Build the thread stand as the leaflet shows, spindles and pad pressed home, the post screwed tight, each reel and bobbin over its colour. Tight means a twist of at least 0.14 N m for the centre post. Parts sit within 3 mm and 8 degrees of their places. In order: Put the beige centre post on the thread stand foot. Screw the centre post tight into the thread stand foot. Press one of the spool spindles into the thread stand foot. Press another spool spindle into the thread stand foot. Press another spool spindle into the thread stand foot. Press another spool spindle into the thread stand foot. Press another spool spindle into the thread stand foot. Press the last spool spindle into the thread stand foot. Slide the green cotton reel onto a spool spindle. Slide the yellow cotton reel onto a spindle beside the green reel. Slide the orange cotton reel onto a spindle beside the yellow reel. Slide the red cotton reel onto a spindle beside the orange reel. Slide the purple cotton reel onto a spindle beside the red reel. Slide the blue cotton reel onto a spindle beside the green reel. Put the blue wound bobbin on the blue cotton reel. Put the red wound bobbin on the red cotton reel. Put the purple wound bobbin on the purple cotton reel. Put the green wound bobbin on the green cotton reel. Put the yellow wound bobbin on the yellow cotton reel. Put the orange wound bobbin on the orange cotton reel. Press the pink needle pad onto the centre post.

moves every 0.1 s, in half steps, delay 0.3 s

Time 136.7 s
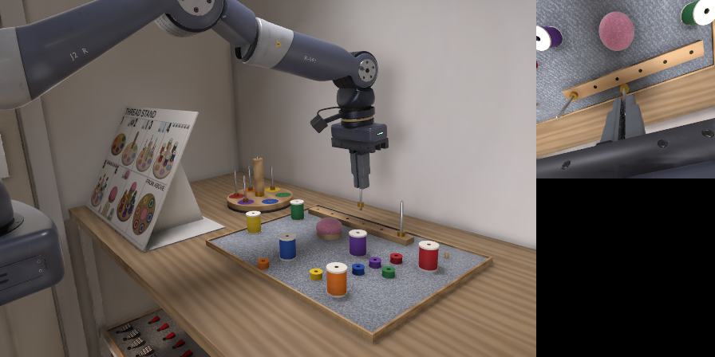C514 R544559454508600505444501583004e469471415

R432496567500496500500
R433496562500496500500
R428500561502496501500
R426500558502496501500
R430502553500496500500
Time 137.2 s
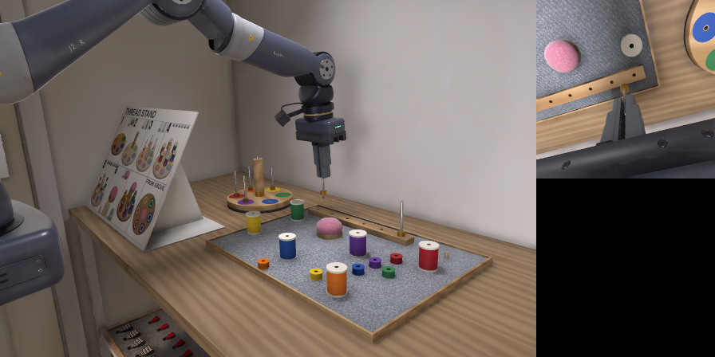C514 R526558475507600505440501580004e459465425

R431504547500496500500
R437506539500496500500
R445506534
R455512524502498501500
R468516516502498501500
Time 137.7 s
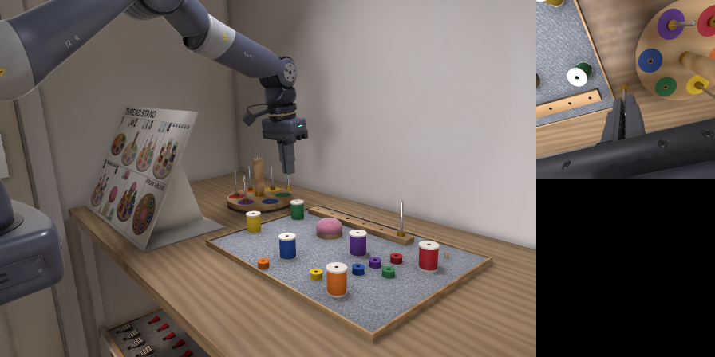C514 R507559491507600505438500578004e450462433

R483520507
R492520501
R500512497
R500502497
hold
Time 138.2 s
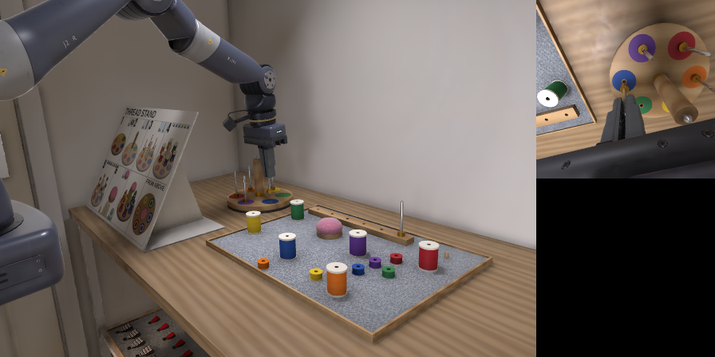C514 R496563497507600506436500577004e445462437

hold
R501500498
R504500498
R502502497
R501502498
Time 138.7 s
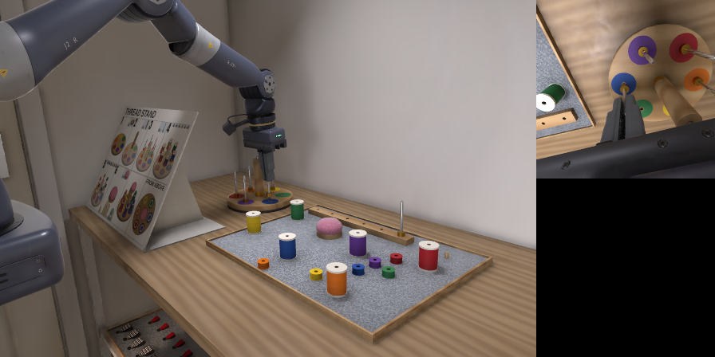C514 R496564497507600506436500577004e446463438

R498504499
R498506499
R500506497
R500506497
R500506497
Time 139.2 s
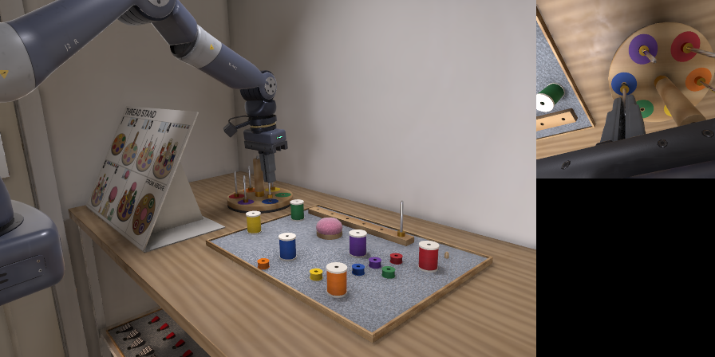C514 R497565497507600506436500577004e446464438

R500508497
R501508498
R501506498
R501508498
R500512500
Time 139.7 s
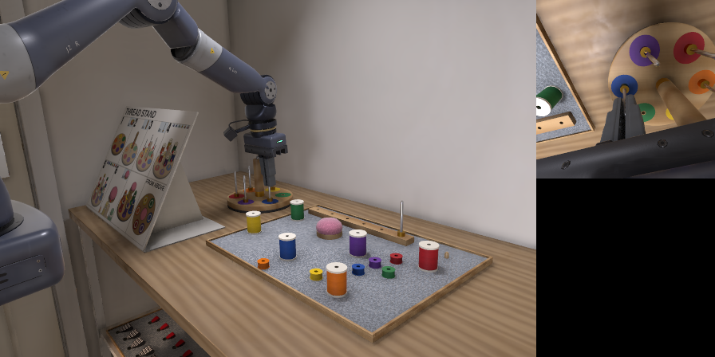C514 R496568497507600506436500577004e446465438

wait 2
R501508498
R501504498
R501500498
R501496498
R501494498
